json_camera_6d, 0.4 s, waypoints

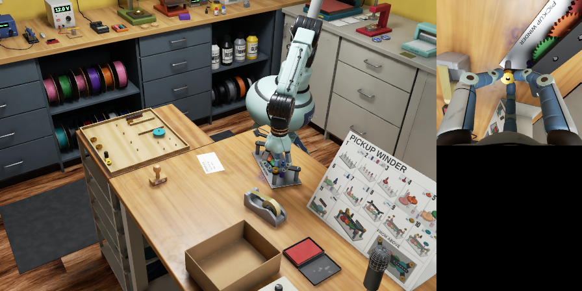R 207 81 1561, 0 83 56, 92 -21 32, 19, tips 0 -19 145, 12 10 144, -13 12 145. Base. Camera 1824, 1 -83 -56
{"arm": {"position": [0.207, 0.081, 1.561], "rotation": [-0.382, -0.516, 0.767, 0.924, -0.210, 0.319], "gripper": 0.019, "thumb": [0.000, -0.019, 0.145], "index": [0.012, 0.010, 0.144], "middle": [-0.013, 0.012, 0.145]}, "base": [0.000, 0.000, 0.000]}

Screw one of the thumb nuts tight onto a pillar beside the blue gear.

{"arm": {"position": [0.206, 0.081, 1.560], "rotation": [-0.375, -0.516, 0.770, 0.927, -0.206, 0.313], "gripper": 0.024, "thumb": [0.000, -0.023, 0.145], "index": [0.014, 0.012, 0.145], "middle": [-0.016, 0.013, 0.145]}, "base": [0.000, 0.000, 0.000]}
